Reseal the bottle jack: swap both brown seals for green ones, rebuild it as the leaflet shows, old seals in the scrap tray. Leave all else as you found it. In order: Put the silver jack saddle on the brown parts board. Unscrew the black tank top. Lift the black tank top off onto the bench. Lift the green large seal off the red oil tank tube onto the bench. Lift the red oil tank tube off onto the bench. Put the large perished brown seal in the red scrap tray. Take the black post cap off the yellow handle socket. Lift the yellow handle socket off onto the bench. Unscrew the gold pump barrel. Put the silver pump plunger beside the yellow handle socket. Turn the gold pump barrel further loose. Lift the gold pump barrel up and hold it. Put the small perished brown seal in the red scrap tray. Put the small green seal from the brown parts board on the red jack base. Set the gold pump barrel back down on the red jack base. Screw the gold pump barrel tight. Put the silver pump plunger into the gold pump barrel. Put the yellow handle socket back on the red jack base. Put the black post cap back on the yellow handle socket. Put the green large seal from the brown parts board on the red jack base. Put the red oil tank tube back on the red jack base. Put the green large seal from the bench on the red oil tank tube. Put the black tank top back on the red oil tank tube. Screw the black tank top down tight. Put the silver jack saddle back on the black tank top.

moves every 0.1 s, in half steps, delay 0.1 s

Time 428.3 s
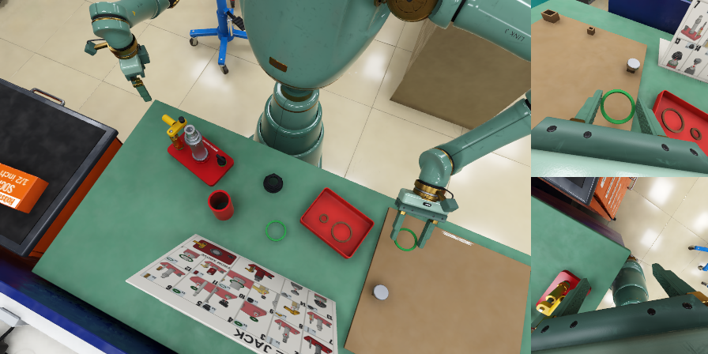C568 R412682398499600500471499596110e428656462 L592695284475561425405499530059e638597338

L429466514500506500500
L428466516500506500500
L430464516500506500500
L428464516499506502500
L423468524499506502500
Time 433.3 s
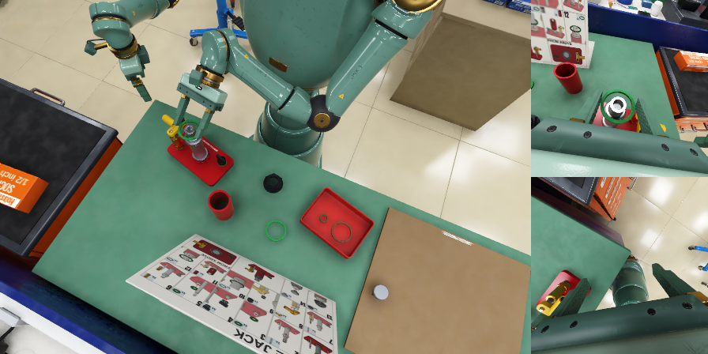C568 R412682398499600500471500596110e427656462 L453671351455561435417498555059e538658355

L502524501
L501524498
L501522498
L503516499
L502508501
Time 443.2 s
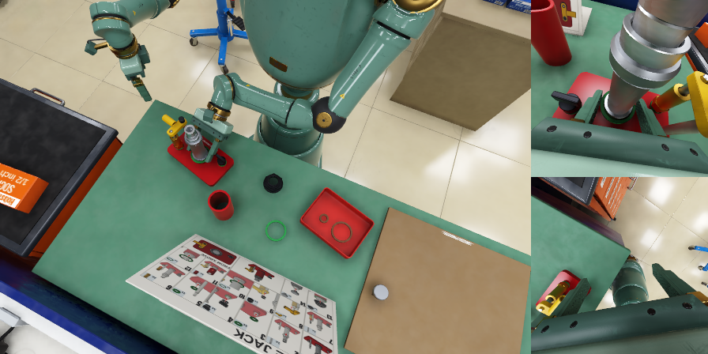C568 R412682398498600500471500596110e428656462 L453707351454560435417497556059e542660355

L500506500502500496514
L500504500502500496508
hold
hold
hold
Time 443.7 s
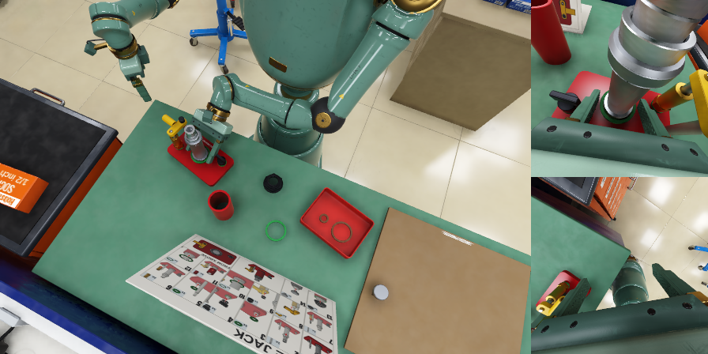C568 R412682398499600500471499596110e427656462 L453707351455561435417498556067e541660355

hold
hold
L501488498
L503474499e500494489
L502462501
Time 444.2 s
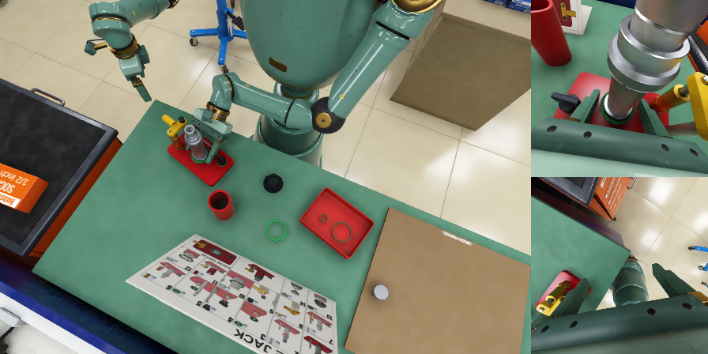C568 R412682398499600500471500596110e427656462 L453706350455562435417498556067e542660355

L502452501
L502446501
L500444500
L500444500
L500444500
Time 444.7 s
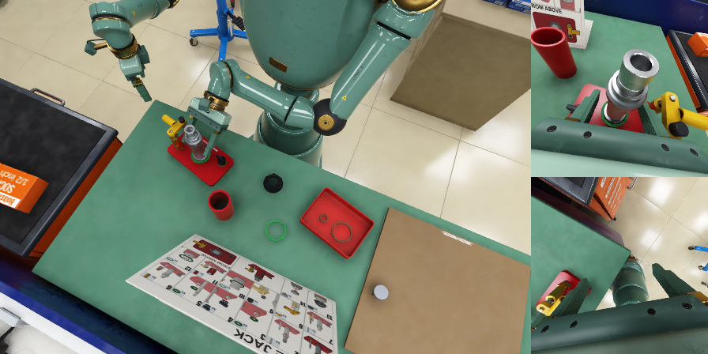C568 R412682398499600500471500596110e427656462 L454693351455562435417498556067e542659353

L499440502
L501434503
L504432502
L504434500
L503434497
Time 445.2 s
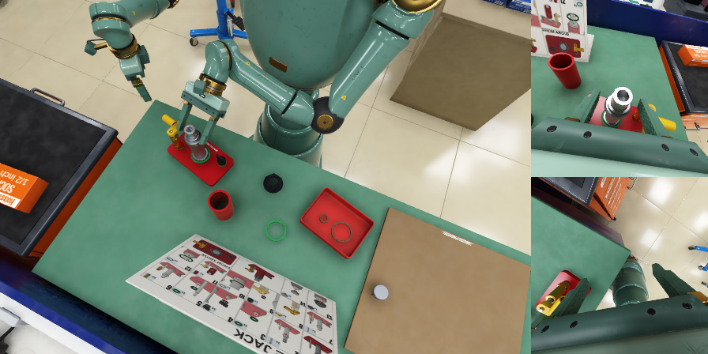C568 R412682398499600500471500596110e428656462 L454676351455562435417498556067e540659354

L504436495500498500500
L507458488508492501500
L513484479516486502500
L516498472522482505500
L519498471522480505511e501504509
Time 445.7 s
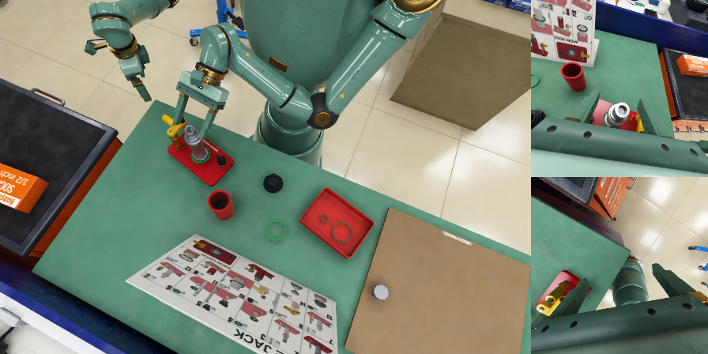C568 R412682398499600500471500596110e427656462 L456666348459567438414493550067e538659358

L518498473523482503500
L517498475523482503500
L519498475523482503500
L519498475523482503500
L519498475523482503500
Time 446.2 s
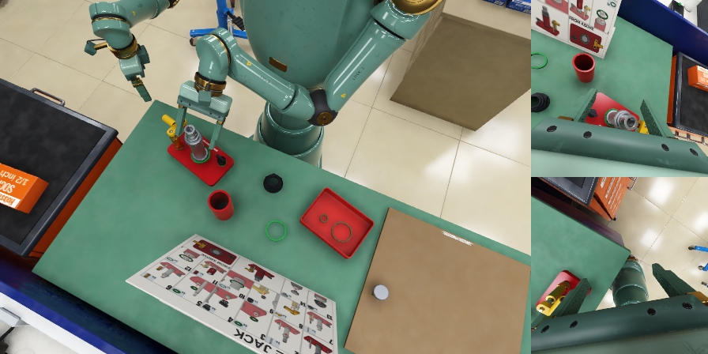C568 R412682398499600500471500596110e428656462 L460665341466578447407481532078e538660361

L520498474523480503500
L519500475523480503500
L517502475521480502500
L514506476519478501500e488494504
L512514477517476501500
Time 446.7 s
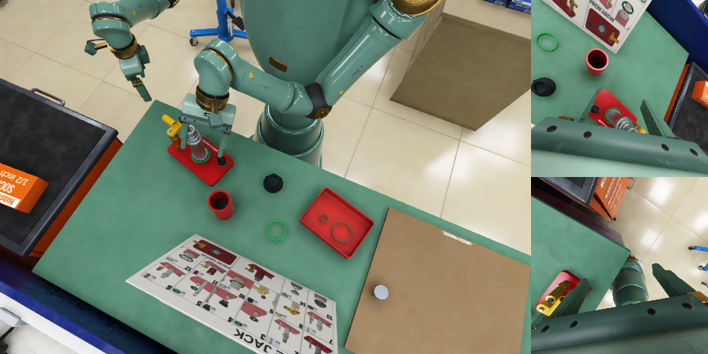C568 R412682398499600500471500596110e428656462 L464664335472587458404474511078e535660366

L510518476515474500500e489492495
L508520475514472497500
L510520476514472497500e488488493
L509520478514474497500e493488486
L512518477514474497500
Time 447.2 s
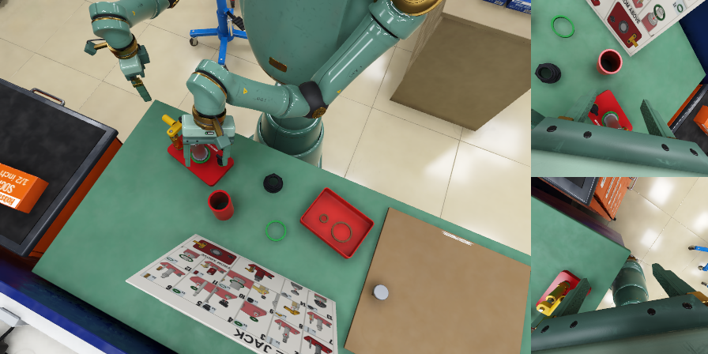C568 R412682398499600500471500596110e427656462 L465669329483592466404476484078e532658365

L511518479516472498500
L508518480515472500500
L507516477515474500500
L507518477514474497500
L507520477514474497500
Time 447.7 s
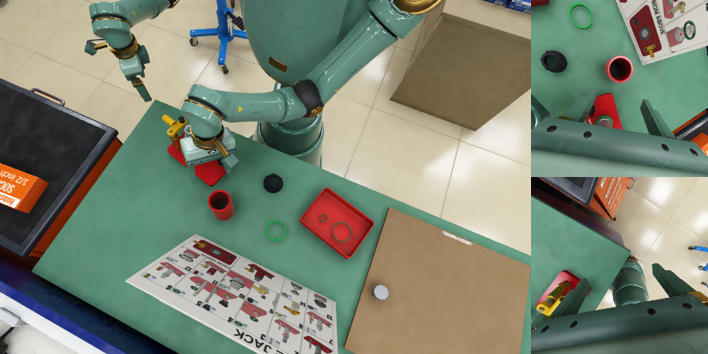C568 R412682398499600500471500596110e428656462 L467674323491597476411482458078e528655364

L507518477516472498500
L509516478515472500500e495486476
L509516478513474499500
L510518476514474497500e502484470
L507516477516474498500
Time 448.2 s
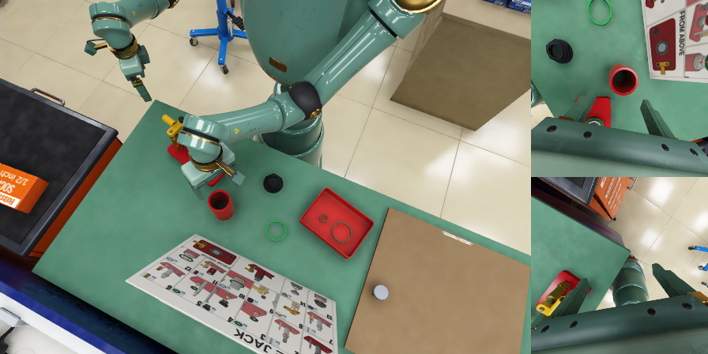C568 R412682398499600500471500596110e427656462 L468678316498599489424491436078e526651359

L507516479515474500500
L505514483511478500500
L505510487509484499500
L503504493504492500500
L501500498
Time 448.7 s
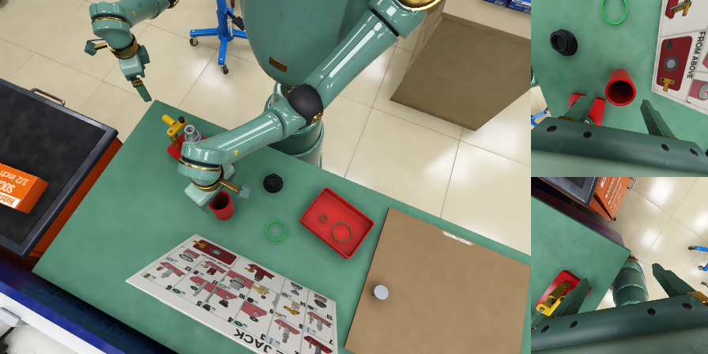C568 R412682398499600500471500596110e428656462 L469682311500600500438500422078e525646354

hold
hold
hold
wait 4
L502508501
L500518500
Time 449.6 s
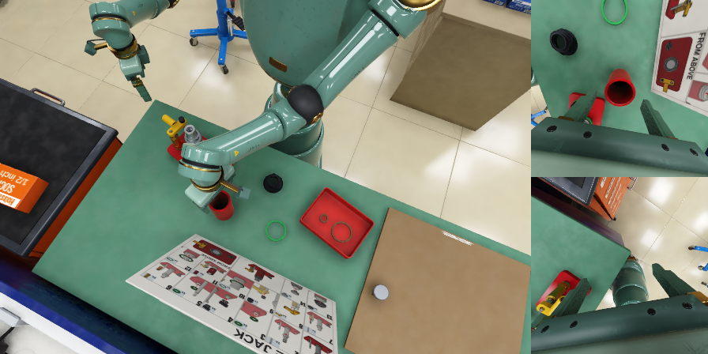C568 R412682398499600500471500596110e428656462 L469682311500600500438500422078e525646353

L500528500
L498532499
L500536500
L502538501
L502532501
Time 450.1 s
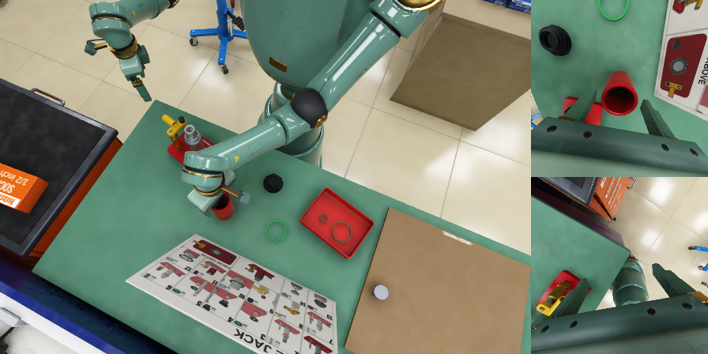C568 R412682398499600500471500596110e428656462 L469690311500600500438500422078e528647352

L502522501
hold
hold
hold
L500500500
L500500500500500500493
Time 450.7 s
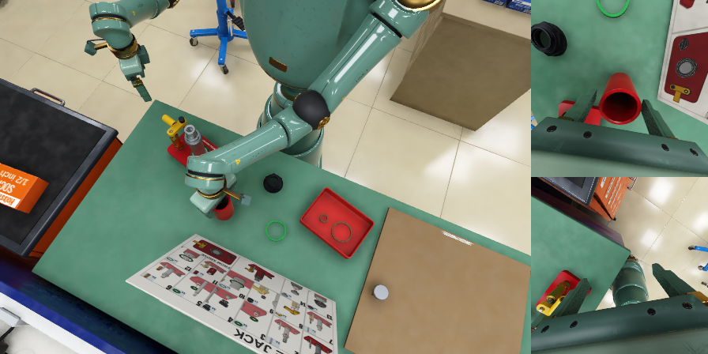C568 R412682398499600500471500596110e428656462 L469694311500600500438500422078e529649351

hold
hold
L502498501500500500493
hold
L499500502500500500493
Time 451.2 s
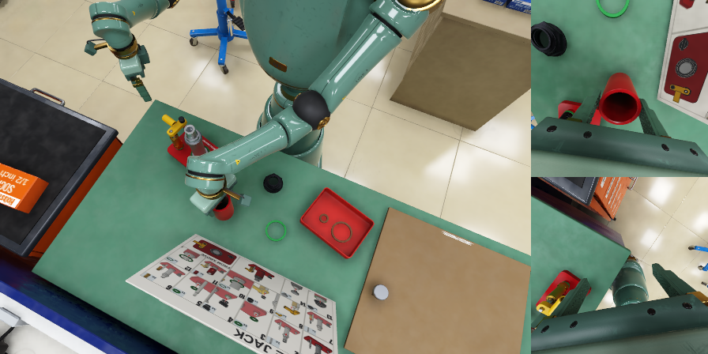C568 R412682398499600500471500596110e428656462 L469694311500600500438500422064e529649351

L499500502
L499500502500500500493
hold
hold
L500500500500500500504
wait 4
Le508502490
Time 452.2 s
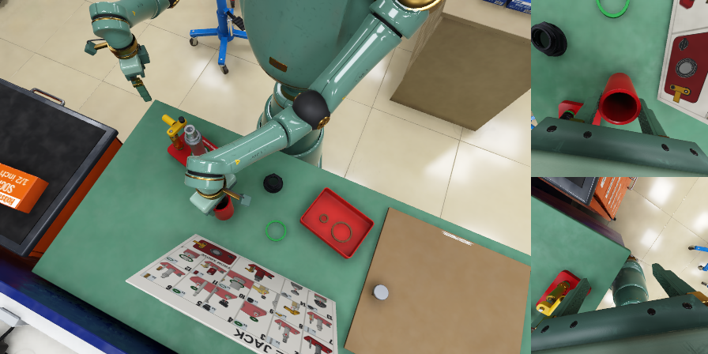C568 R412682398499600500471500596110e428656462 L469694311500600500438500422060e529648351

Le520498474
Le527494461
L500500500e529488458
Le527484455
Le527478455
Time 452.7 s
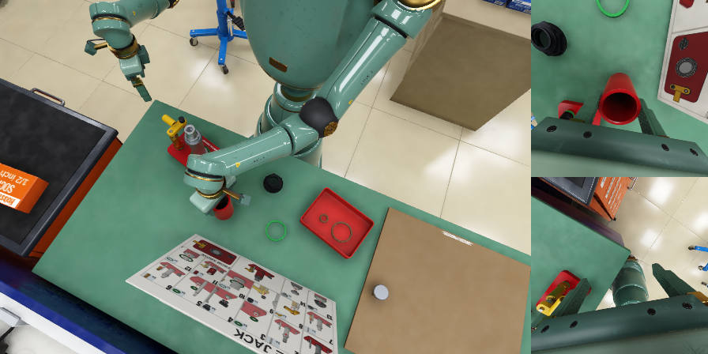C568 R412682398499600500471500596110e427656462 L469694311500600499438500422060e534647344

Le525474456
Le521470459
Le519468460
Le515464463
Le513460464
